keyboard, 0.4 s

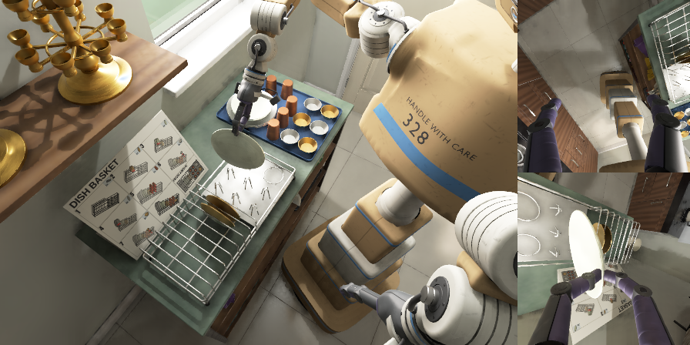R -57 664 552, -30 81 -50, -29 -58 -76, 0, tips 0 -8 144, 0 5 143. L 188 510 29, 0 100 0, -55 0 84, 126, tips 0 75 146, 0 -74 147. Base. Camera 1848, 1 85 53, 100 -1 0

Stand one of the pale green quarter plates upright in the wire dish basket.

R> a39 r8 s86 k3 e6 j1
